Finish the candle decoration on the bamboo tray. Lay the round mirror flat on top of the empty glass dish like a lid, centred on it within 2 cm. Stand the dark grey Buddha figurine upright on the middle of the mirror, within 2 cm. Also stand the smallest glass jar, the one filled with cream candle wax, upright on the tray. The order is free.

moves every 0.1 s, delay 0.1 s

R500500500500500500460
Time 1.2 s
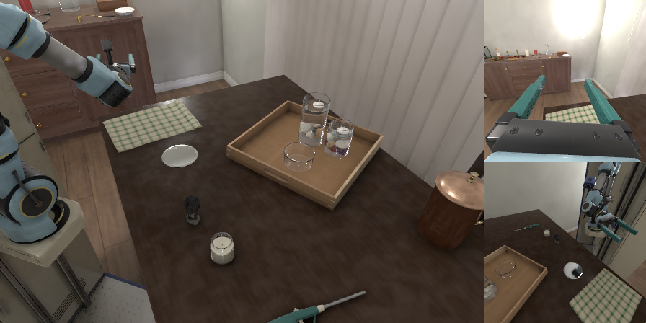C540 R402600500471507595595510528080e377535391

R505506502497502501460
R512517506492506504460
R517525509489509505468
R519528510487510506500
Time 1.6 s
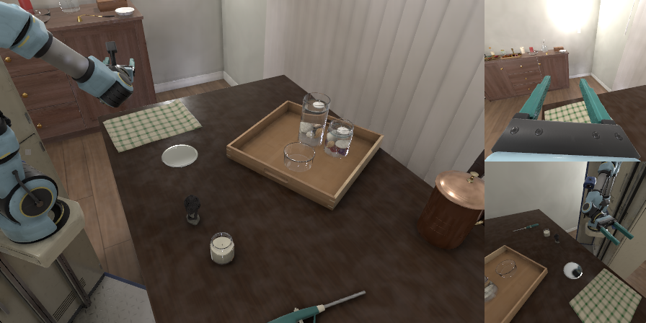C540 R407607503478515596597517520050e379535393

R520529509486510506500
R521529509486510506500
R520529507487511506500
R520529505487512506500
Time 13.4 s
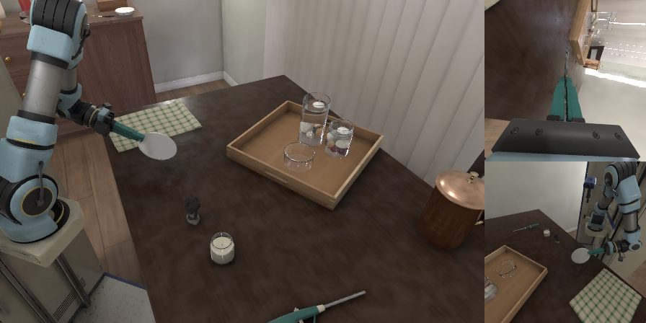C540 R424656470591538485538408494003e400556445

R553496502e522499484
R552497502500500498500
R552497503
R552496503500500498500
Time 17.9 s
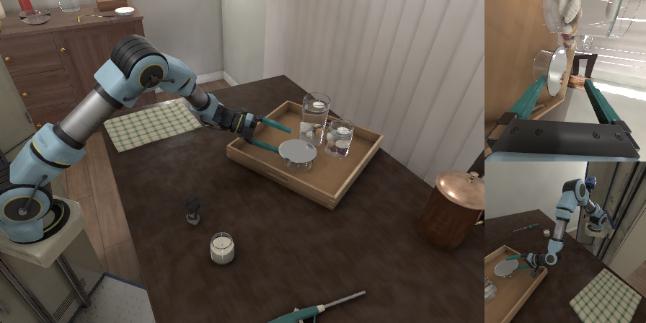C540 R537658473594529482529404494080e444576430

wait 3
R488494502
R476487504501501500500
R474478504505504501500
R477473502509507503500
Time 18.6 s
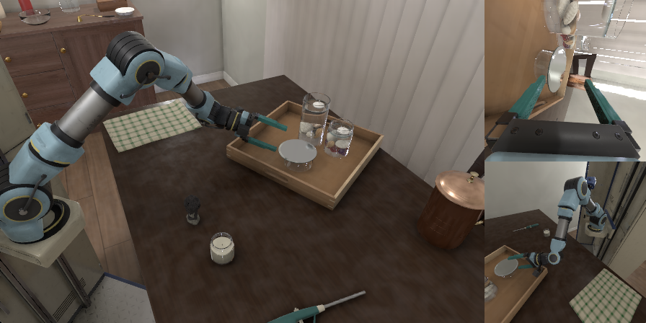C540 R532656474594529482528404494080e441573431

R481470499512509504500
R484472494514511504500
R485481482514512504500
R485490469514512504500e491481476
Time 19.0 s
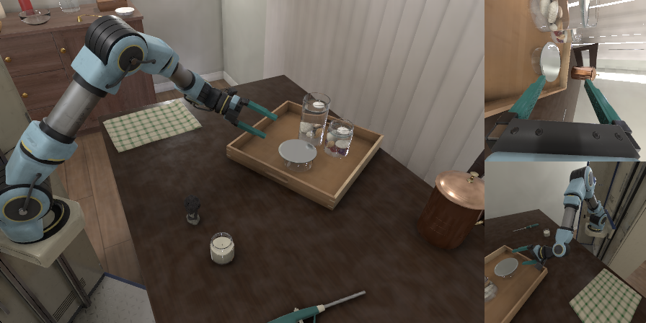C540 R523644473589538476531409473080e434564426

R485496458514511504500
R485500452514511504500
R484502451514511505500
R483503450514512505500
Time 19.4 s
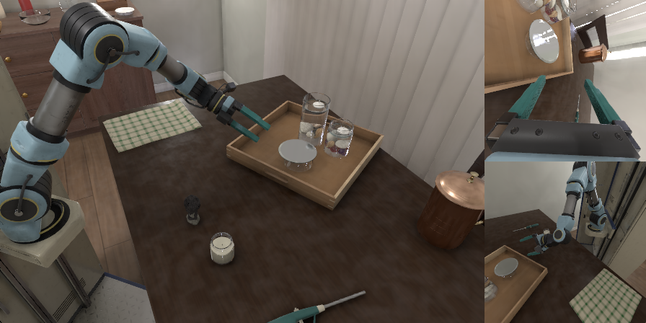C540 R516642456583548471530419450080e428555415

R483502451514512504500
R483502451514511504500
R484502451515511505500
R484502451515512505500
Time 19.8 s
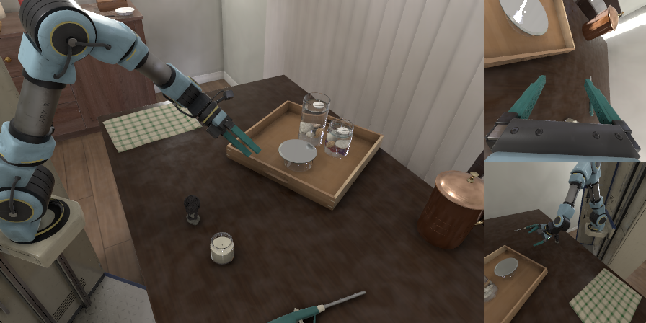C540 R508644432573561470524436427080e415545400

R483503452514512504500
R483503452514511504500
R484502452514511505500
R484501452514511505500
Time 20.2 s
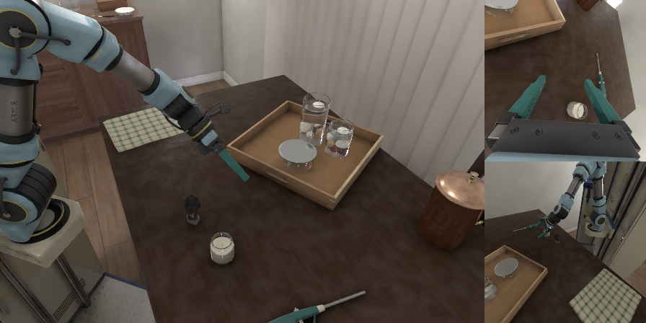C540 R501645411564572473513455411080e402539392

R484502453514511504500
R484503453514511504500
R485507458514511504500
R486513464514511504500
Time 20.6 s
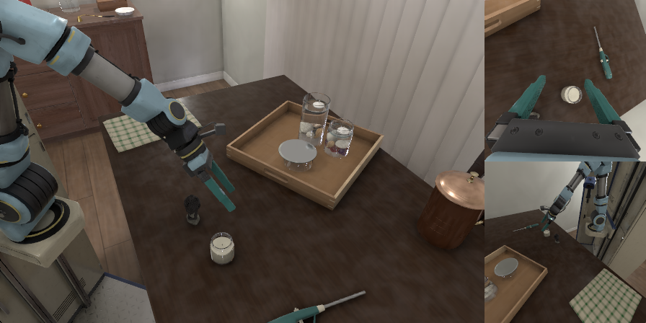C540 R495647392556580479502474404080e394537389

R489521472513511504500
R491525480512510504500
R492523487510508503500
R494517491507506502500
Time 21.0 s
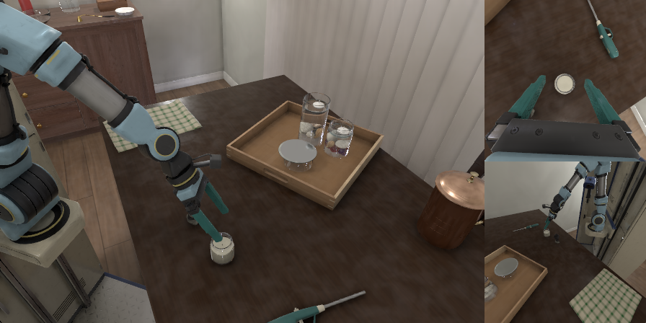C540 R489657379548587489486495401080e397538383

R497510495504503501500
hold
hold
hold
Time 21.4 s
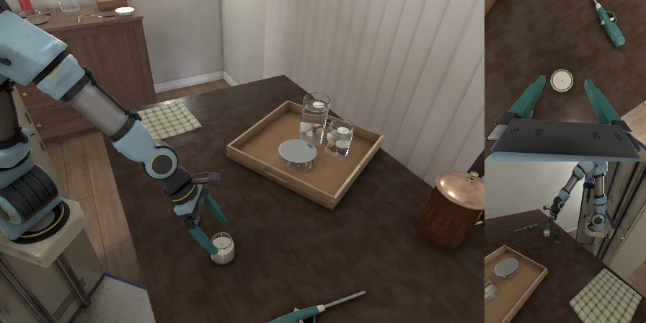C540 R488660377547588491482500402080e399538381

R503512503500500501500
R506524505
R505524504
R502517501e519506511
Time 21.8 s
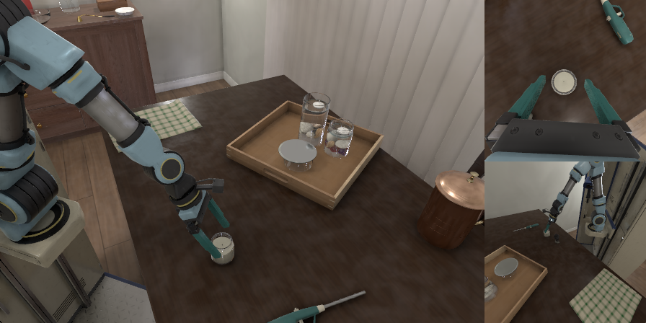C540 R490668379546588492482500402080e407541384

R501515499e516506514
R501514499e516507524
R502515500e518509534
R503517499499500500500e522512539
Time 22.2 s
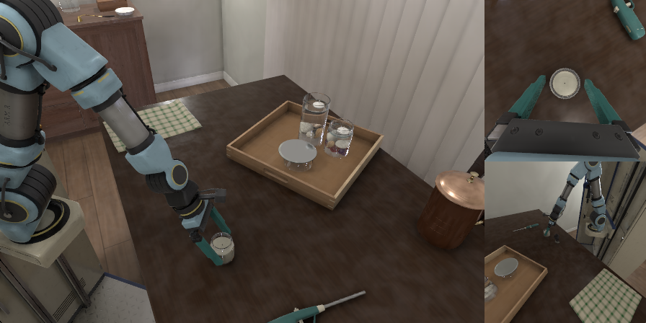C540 R491674379546589492482501402080e412543390

R503515498e519512533
hold
hold
R500499499
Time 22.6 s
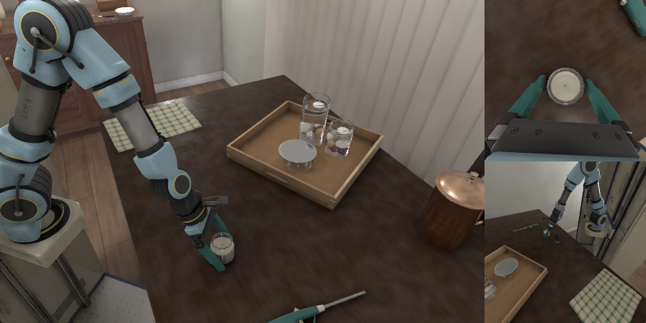C540 R492679379546589492482500402080e420547402

hold
R500499500500500500460
R500499500500500500460
R500499499500500500460
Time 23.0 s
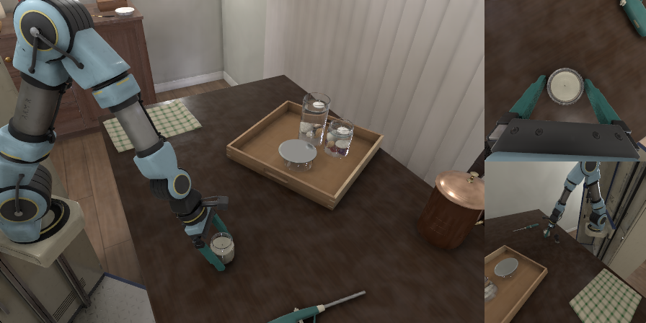C540 R492679379546589492482500402074e420547402

R500500499500500500460
R500500500500500500460
R500500500500500500490
R499498500500500500490
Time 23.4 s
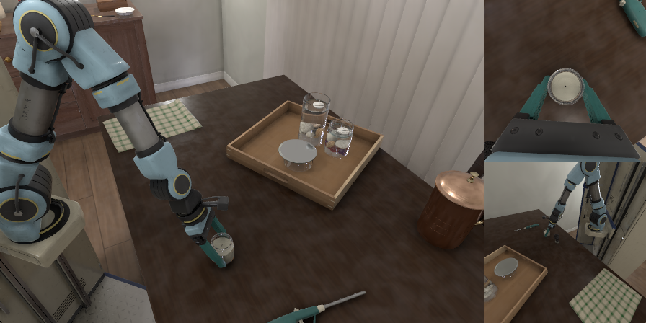C540 R492679378546589491482500402059e420547402

R499494501500500500490
R500490502
R500488502
R500488501
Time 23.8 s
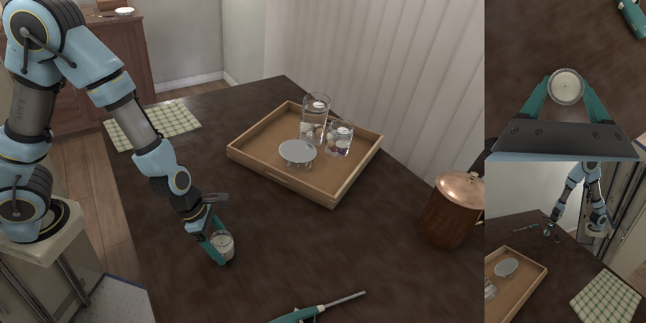C540 R492677379546589491482499402059e418546399

R500488501501500500500e488493466
R501485503e486493462
R502480504
R502480506
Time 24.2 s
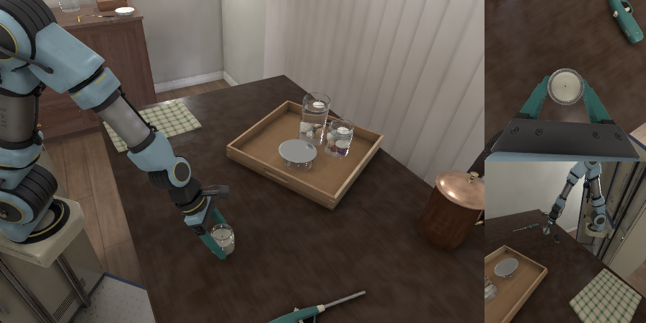C540 R492671380546589491482500402059e412542386

R502480506
R502481507500499500500
R505483521e491497507
R510486538500498500500
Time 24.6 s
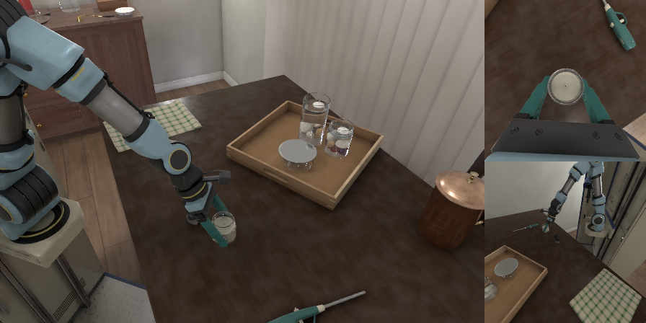C540 R493662383546589491482499402059e405540380

R512491549500497500500
R513496551
R514500552500498499500
R514500552500497499500
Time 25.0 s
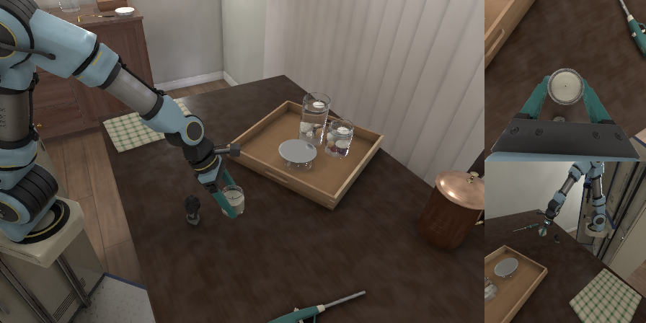C540 R499659404546589493485500401059e408541386

R513500551500497500500
R513499551500497500500
R513499551
R513499551501498499500
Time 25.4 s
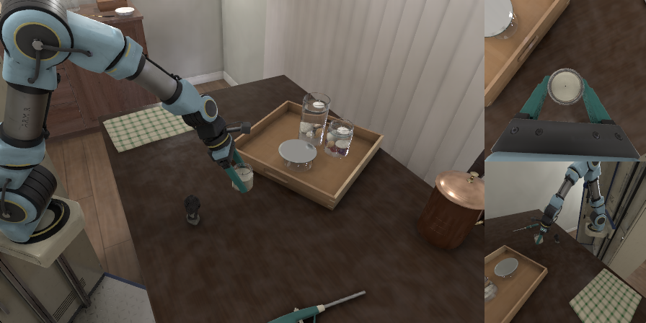C540 R505659427546588495490499401059e417545394

R514499551501497499500
R514499551500497500500
R513500552500497500500
R513500552
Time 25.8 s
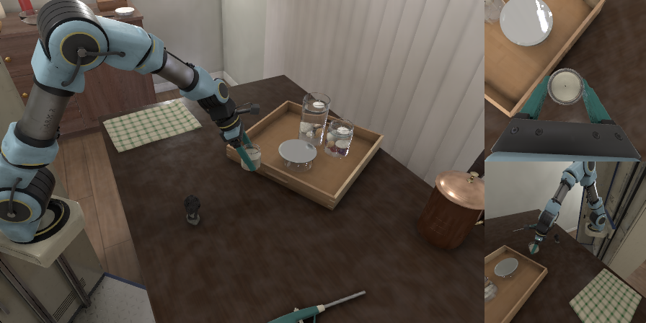C540 R511660450546589496493500400059e426551402

R514499551500498499500
R514499551500497499500
R513501550500497499500
R512505548
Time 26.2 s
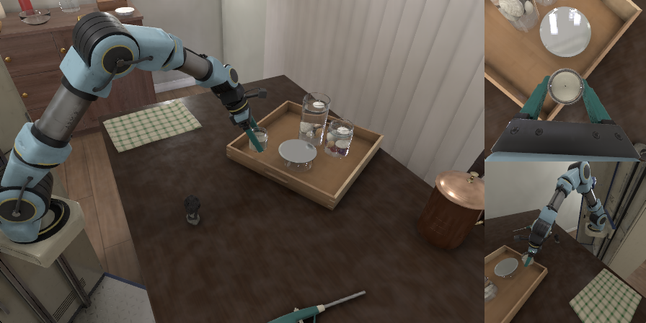C540 R517660473547588498497499400059e435560413

R508516535501498500500
R504528520
R502530508
R500525503
